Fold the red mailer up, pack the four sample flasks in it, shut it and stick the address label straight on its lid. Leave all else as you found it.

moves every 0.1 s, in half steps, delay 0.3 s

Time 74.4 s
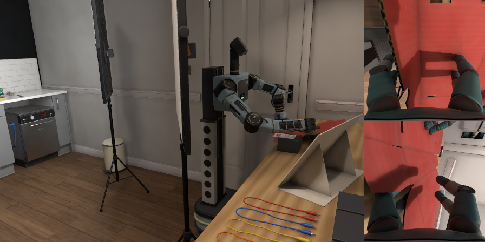C515 R694629662546539580508409540045t519469632i519530631m481530631r481470631e592604622 L664643706514598489583482448112t519567631i519434631m481434631r481567631e681587785

Lr500494502
Rt500507499 L500518500
hold
Lt500495502
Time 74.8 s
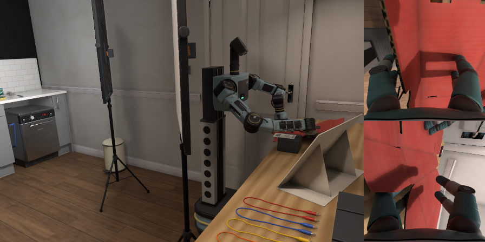C515 R694629662546539580508408540044t518469631i519530631m481530631r481470631e592604622 L664643706515598489583482448112t518567631i519434631m481434631r481567631e680587785

Rt500508499
L500516500
Lr500493503
Lt499494502
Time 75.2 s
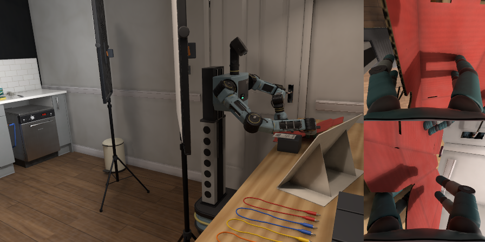C515 R694629662546539580508408539044t518469631i519530631m481530631r481470631e592604622 L664643706515598489583482448112t519567631i519434631m481434631r481567631e680588785

hold
hold
R492492502496496493500
R485484507490490480500 Lr500493503
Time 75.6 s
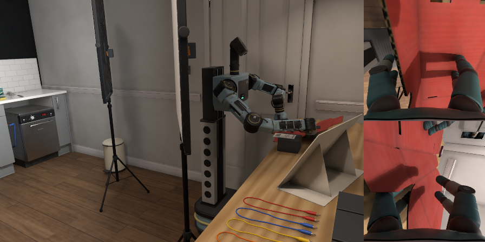C515 R694629662546539580508408539043t518470631i519530631m481530631r481470631e592604622 L664643706515598489583481448112t519567631i519434631m481434631r481567631e680588785

R480478510483486472500e480498483
R476474511479482465500
R475474514478480463500t501506498 Lt500495501
R473476515478480463500 Lr500493502
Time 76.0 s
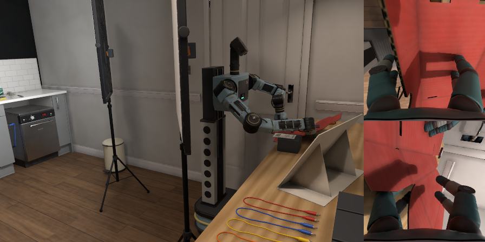C515 R692628663546538580501410543043t518470631i519530631m481530631r481470631e591604621 L665644706515598489583482448112t518566631i519434631m481434631r481566631e680587785

R471478515478480463500
R469482516478480461500t500506499 Lr500492502
R467484516476480461500
R465488517476480461500 Lt499495502
